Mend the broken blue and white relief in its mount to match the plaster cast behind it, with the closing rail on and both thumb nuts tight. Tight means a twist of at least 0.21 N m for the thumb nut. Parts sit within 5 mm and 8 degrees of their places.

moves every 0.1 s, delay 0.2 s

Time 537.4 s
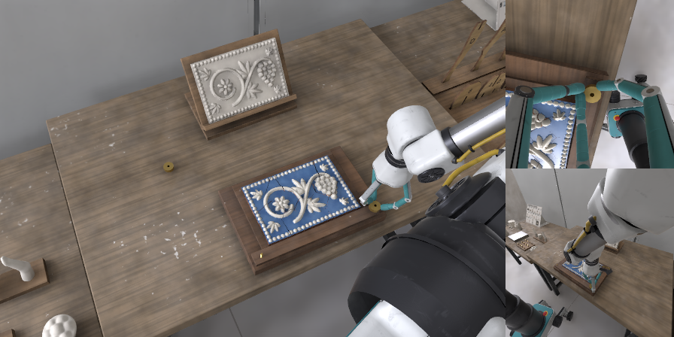C558 R570733375501600501512500401019t500485697i516508699m491489693e625588359

Rt500501499i498502499m499501500
Rt500496500i501504500m493507502
Rt500488501i506506500m483517505
Rt500485503i508506501m478521507
Rt500491502i506503500m484528506
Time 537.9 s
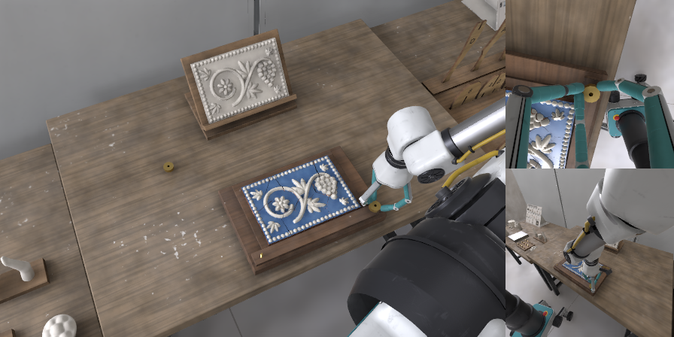C558 R570733375500600500512500401022t500483697i517510699m490488692e625588359

Rt500500501i502500500m498513502
Rt500503500m506504500
Rm506497500
hold
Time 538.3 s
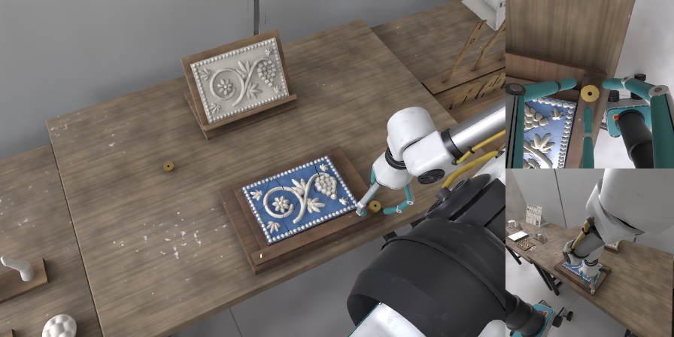C558 R570733374500600500512500401048t500471699i524515699m470516699e625588359

hold
hold
R499501498t500501500i499499500m502500500
R499502498t500505499i494496499m507496498
R499503498t500502500i499499500m502499500
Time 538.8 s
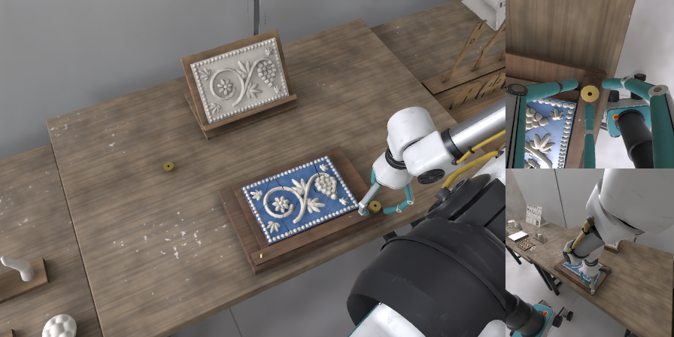C558 R570733374500600500512500401042t500473699i524514699m476513699e625588359

Rt500502500i498498500m503498500
Rt500508499i491495498m509495498
Rt500500501i500500501m499501501
R499499498t500498501m497502501
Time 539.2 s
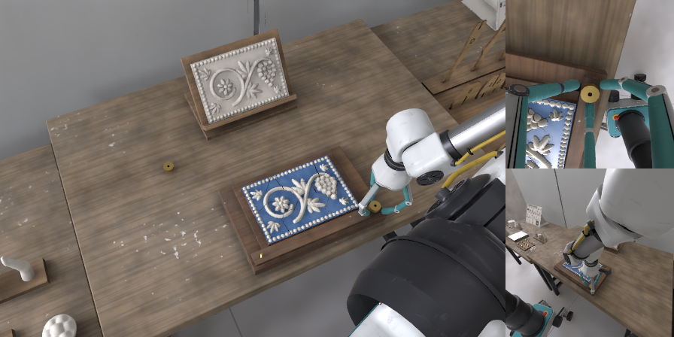C558 R570734374500600500512500401034t500476699i521512699m480511699e625589359

Rt500495501i505503502m494504502
Ri502501500m498501500
hold
hold
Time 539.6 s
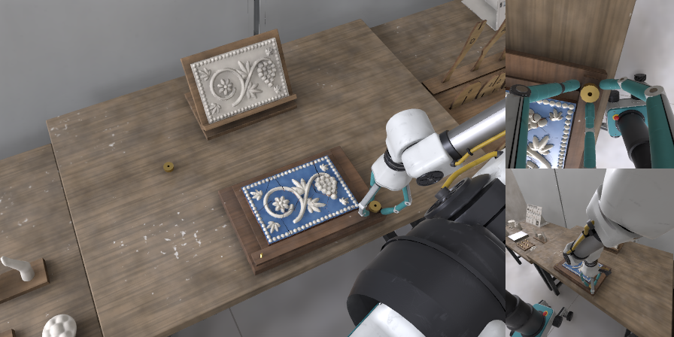C558 R570734374500600500512500401036t500475700i521512700m479512700e625589359

Rt500504500i497498500m503498500
Rt500506500i496498500m504498500
Ri496498500m504498500
Rt500505500i496498500m504498500
Rt500507498i492495498m508495498
Rt500517494i480488492m519489492
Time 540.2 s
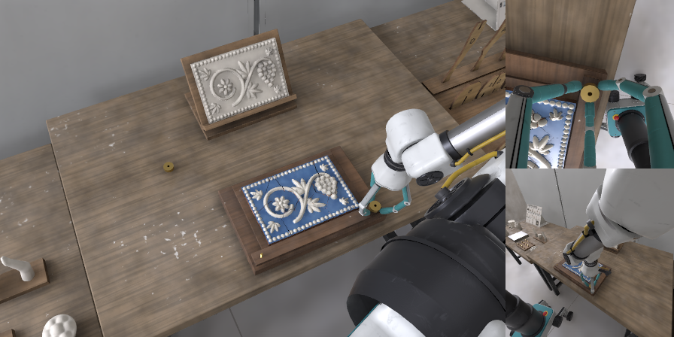C558 R570734374500600500512500401028t500480700i518510699m483510699e625589359

Ri480488491m518489492
Rt500517494i479488491m519489492
R500498498500501500500t500518493i476487490m521488491
R500498498500505500500t500520492i475486489m522487490
R500498498500509500500t500521492i474485488m524486489
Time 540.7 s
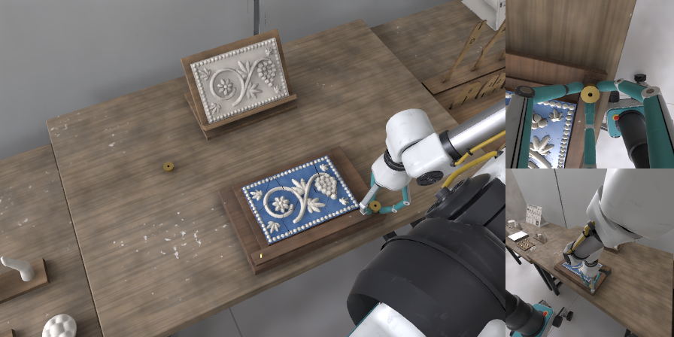C558 R570734374500600500512500401021t500483699i516509699m486508698e625589359

R499498498500512500500t500525490i468482485m530482485
R499498498501513500500
R499498498501514500500t500524491i468484485m528482486
R500498498500513500500t500527489i463483482m531478483
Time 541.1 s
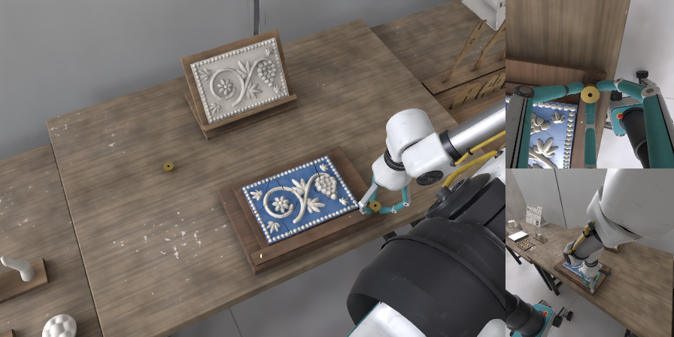C558 R570735374500600500504500400020t500483698i516508699m487509698e625589359

R500498498500509500500t500531487i458482478m535475479
Rt500532486i455482477m536473478
Rm536471477
Rt500532486i453483476m536470477
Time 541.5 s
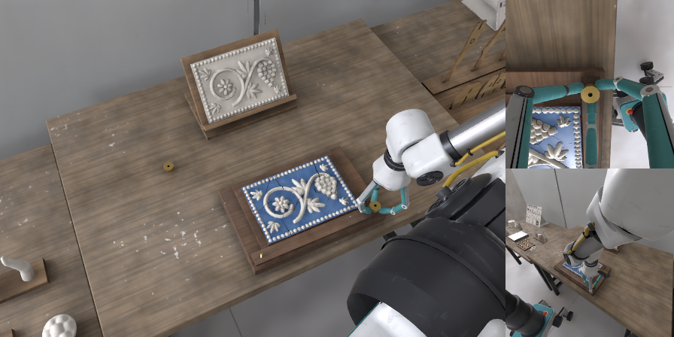C558 R570735374500600500489500401020t500484698i517506698m489511698e625590359

Rt500533486i452483475m537469476
R499498498500501500500i452484475
R499497498500503500500m537468476
R499497498500506500500i452485475m536468476
R499497497500508500500
R499497497500509500500t500532486i451487475m535467476
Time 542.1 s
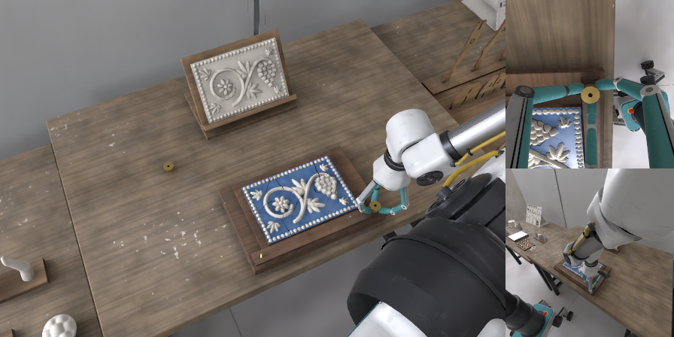C558 R570735374500600500487500401019t500485698i517505698m489511698e625590359

hold
Ri451489475m534466476
Ri450489475m534465476
Ri449490475m535464475
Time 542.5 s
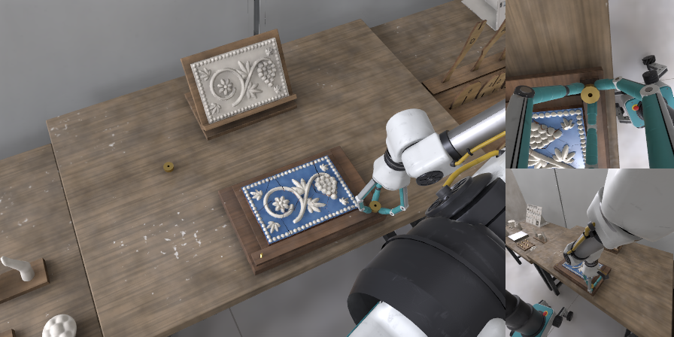C558 R570735374500600500479500402020t500485698i517505698m489511698e625590359

hold
R499498497500502500500i449491475m535463474
R499498497500504500500
R499498497500507500500t501532486i449492475m534462475
R499498497500509500500
R499498498500509500500t501533486i448493474m534461474
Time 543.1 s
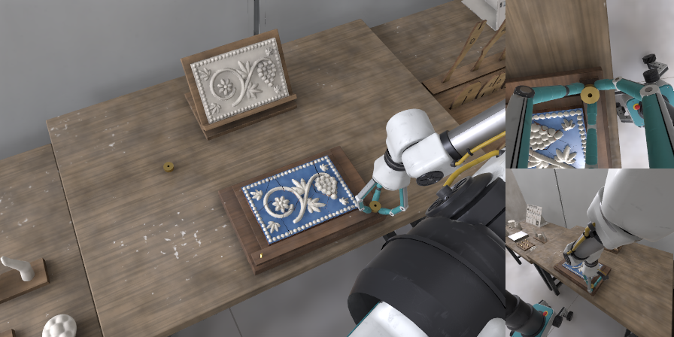C558 R570735374501600500477500403019t500484698i516505698m488511698e625590359

R502498498500507499500t501535485i483472486m533468477
Rt500493504i536510518m487516509
Rm487517509
Ri530513513
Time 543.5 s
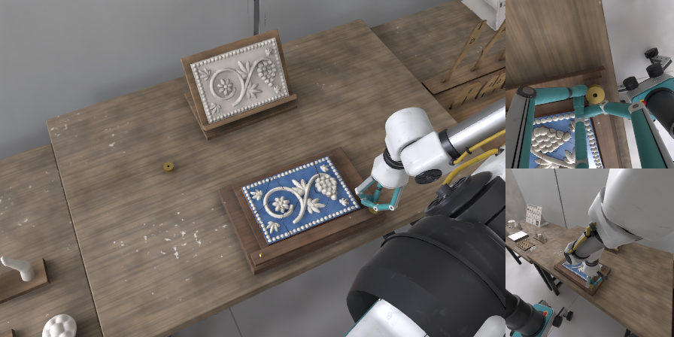C558 R569734375501600500468500405021t500490696i475503683m494484690e625590359

Ri532511511
Ri535511511m501505500
Ri539511511m504508500
Ri543511511
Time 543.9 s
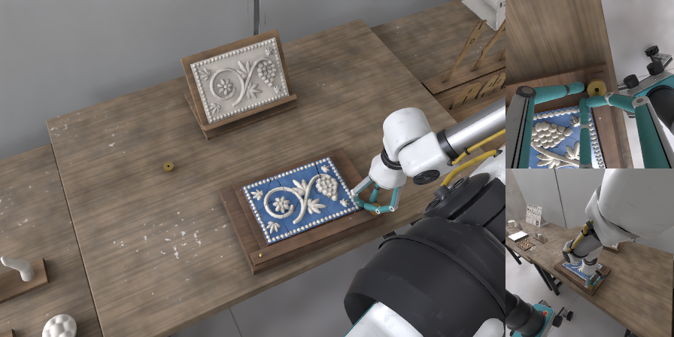C558 R568734374500600500467500405019t500484699i489507691m482501699e625590359

Ri546511511
Rt500499500i551511511m501502500
R510500495i554511511
R511497494t500498500i559512510m499501500
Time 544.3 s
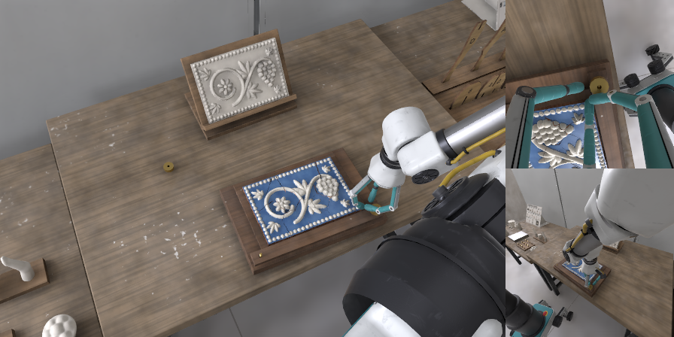C558 R567733375499600500467500405016t500484699i494509693m485508699e625590359

R512494494t500494500i567515507m495503500
R513490494t500499500i561510507m499501500
R514485495t500495500i563510503m495503500
R512481495t500498500i550501500m498501500
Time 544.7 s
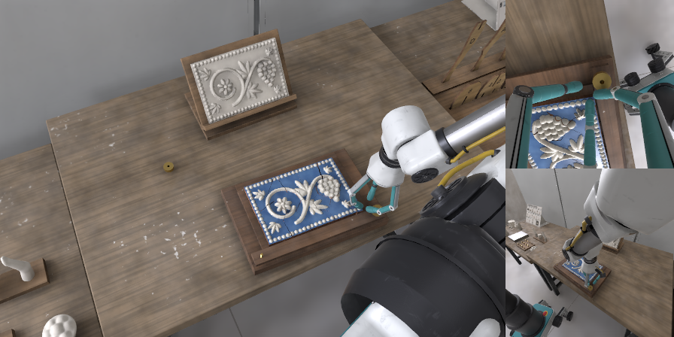C558 R566732375499600500467500406025t500479699i508513698m482510699e625589358

R507479497t500492500i538501496m493504500
R502482498t500493500i502500498m493503500
R499485500t500494500i471497500
R498489499i465496500
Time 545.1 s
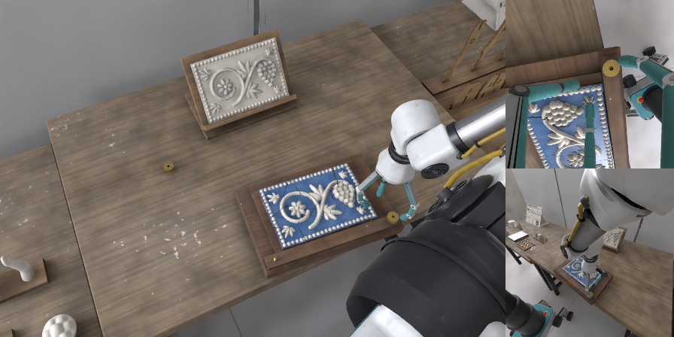C558 R570727373500600500467500406067t500474699i566517700m478513699e626583357

R499493499i474498499
hold
hold
hold
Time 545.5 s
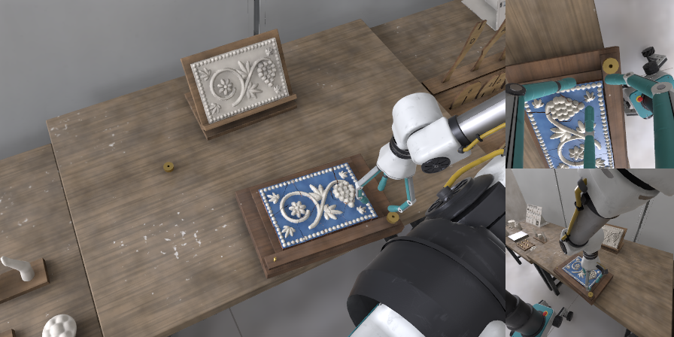C558 R570723374501600500467500405050t500470700i529515700m473515699e626580356

R503500496500498500500t500501500i498499500m501500500
R508500493500495500500t500506498i493496498m508496498e502496495
R518502487500489500500t500502500i498500500m502499500
R527503483500484500500t500504500i496498500m504498500
R534503479500481500500t500502501i498499501m502499501
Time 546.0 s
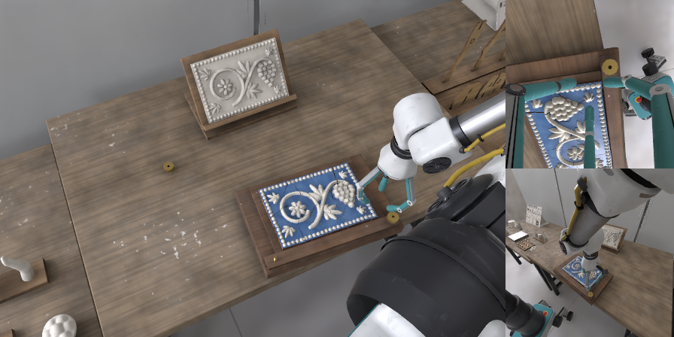C558 R571723373501600500469500405044t500471699i525514699m475514699e626579355

R536503478500479500500t500506500i495497500m506497500
R536505479500479500500m504498500
R534508481500481500500t500504500i496498500m504498500
R524518485500486500500t500504500i497498500m503498500
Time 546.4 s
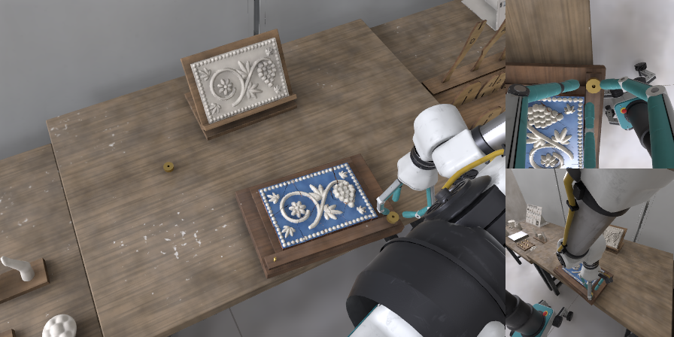C558 R581725367501600500490500401034t500476699i521512699m480511699e626573352

R514526491500492500500t500504500i497498500m503498500
R505527495500496500500t500503499i496497499m505497499
R502521498t500513496i483490494m517490494
Rt500501501i500500501m500500501
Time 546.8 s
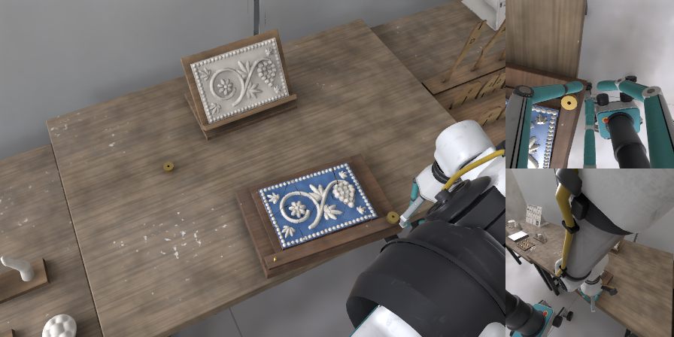C558 R590730363501600500508500400023t500482699i516509699m485509699e627573352

Rt500504499i494497498m506497498
R499500499t500493502i508505503m491505503
hold
hold
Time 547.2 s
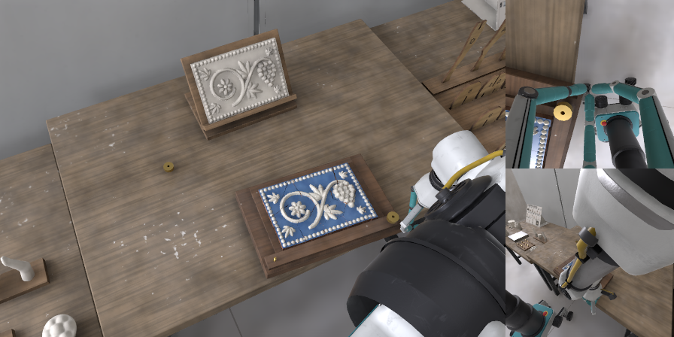C558 R591736362501600500510500400010t500487698i510506698m491505698e627579353

R499505499t500499501
R499511498
R499516498
R500516498
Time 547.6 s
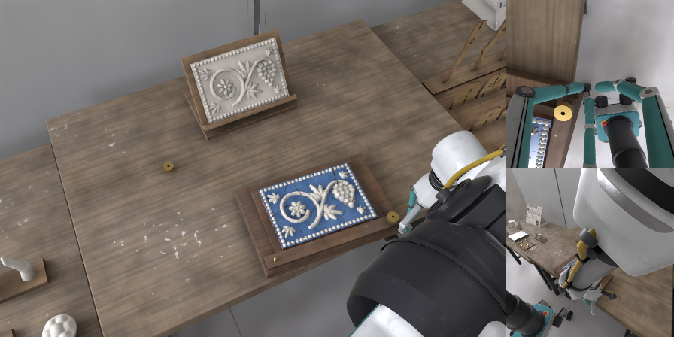C558 R591736362501600500510500400020t500483699i514508699m486508699e627579353

R499512499
R499508499
R498504499
R497501499
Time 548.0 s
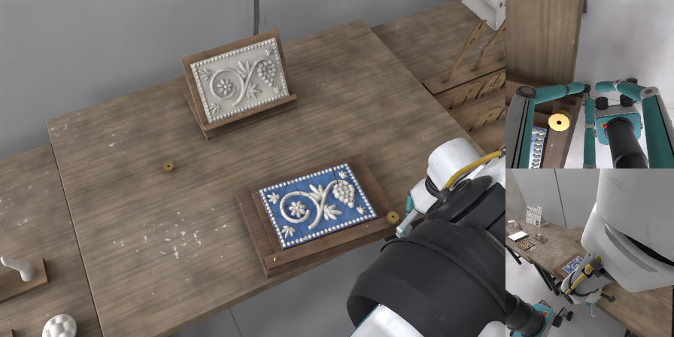C558 R591742362501600500510500400020t500483700i514508699m486508699e627585355

R495500500
R494499501
R494499502
R494499503500499500500
